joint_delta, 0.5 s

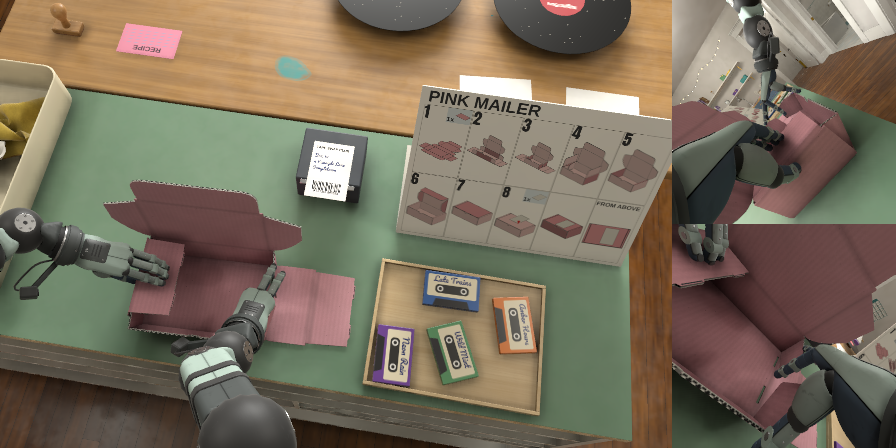R joints 147 -3 26 123 32 9 29, 486 -128 58, 2 -1 -100, 97 -24 2, 81, tips 3 -19 98, 17 59 109, 4 128 87, -15 119 85. L joints 110 30 48 74 1 -57 -98, 545 77 74, -4 -29 -96, 12 95 -29, 45, tips 14 -31 104, 16 -88 105, 4 -91 105, -11 -90 102. Torso joints 618. Base. Camera 224 -263 1100, 38 0 -92, 1 -100 1

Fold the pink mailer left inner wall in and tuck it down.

R499501499498498497497500t502516506i500503500m497503495r500500500 L500499499499501500500495t501497499i500501500m500503501r500500500 B500500500
